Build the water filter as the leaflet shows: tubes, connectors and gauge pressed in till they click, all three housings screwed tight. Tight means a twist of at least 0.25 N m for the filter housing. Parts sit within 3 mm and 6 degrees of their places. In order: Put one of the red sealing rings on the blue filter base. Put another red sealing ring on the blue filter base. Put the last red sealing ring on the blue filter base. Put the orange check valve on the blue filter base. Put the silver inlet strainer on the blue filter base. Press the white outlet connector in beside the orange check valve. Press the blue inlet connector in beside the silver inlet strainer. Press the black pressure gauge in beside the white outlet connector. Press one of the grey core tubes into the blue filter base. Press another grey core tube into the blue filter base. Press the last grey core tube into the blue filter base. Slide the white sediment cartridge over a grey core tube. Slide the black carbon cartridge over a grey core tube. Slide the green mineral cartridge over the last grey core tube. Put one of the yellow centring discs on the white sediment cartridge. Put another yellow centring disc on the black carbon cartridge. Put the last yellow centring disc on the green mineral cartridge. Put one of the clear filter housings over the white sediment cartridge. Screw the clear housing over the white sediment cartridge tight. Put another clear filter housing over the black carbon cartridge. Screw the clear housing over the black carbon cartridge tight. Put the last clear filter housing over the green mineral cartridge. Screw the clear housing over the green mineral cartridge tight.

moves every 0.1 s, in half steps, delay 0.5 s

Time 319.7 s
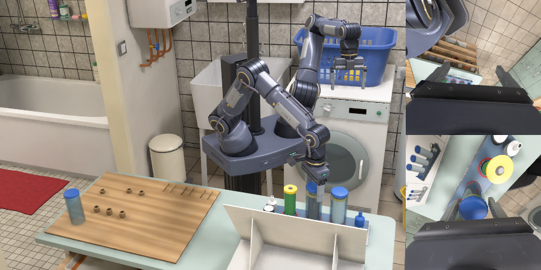C528 R582747594500600500462500592070e535648642 L638697704498598480599500489110e622652791

R499500502500396500500
R499498502501392498500
R499498502501402498500e484510487
R497500501500438500500
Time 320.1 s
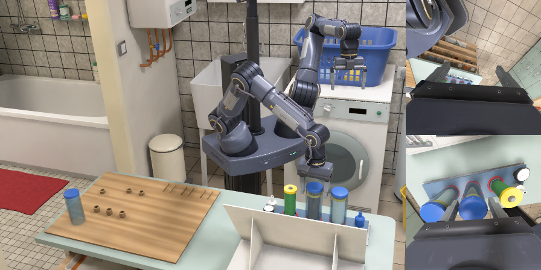C528 R582747594500600500407500536070e530650637 L638697704498598480599500489110e622652791

R499500502500478500500
R499498502
R497498501500500500496
hold
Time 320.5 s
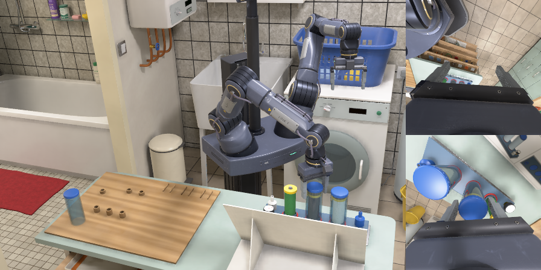C528 R583747594500600500409500459070e525652633 L638697704498598480599500489110e622652791

hold
hold
R499500502498500499496
hold
R499498502500500500496
